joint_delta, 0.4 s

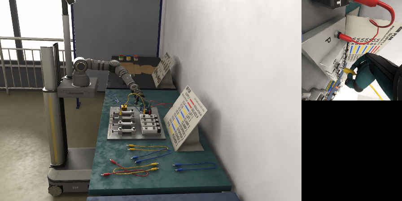R joints -14 91 -71 78 24 1 -7, 536 -410 92, -24 -86 -46, 95 -30 6, 2, tips 13 28 90, 16 46 91, 5 38 53. Torso joints 594. Base. Camera 387 -1957 832, 11 92 -39, 99 -10 6

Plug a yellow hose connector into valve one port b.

R500509497493504504505499t503509496i502492496m500500500
